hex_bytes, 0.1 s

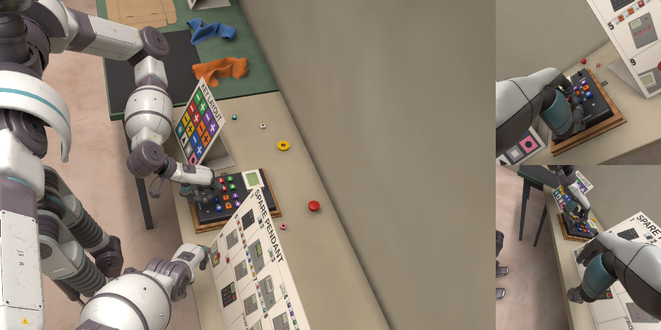R -136 1217 699, 2 100 6, 37 -6 93, 70, tips 21 13 153, 30 103 155, 6 104 155. L -112 1258 998, 19 98 5, -95 19 -24, 3, tips 24 -40 134, 28 -72 136, 9 -56 80. Base. Camera 2094, 1 74 67, 100 -1 0

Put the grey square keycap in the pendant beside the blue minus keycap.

80080080080080080069A800800800800800800800800800800800800800800800FED800800800800800800800800800800800800
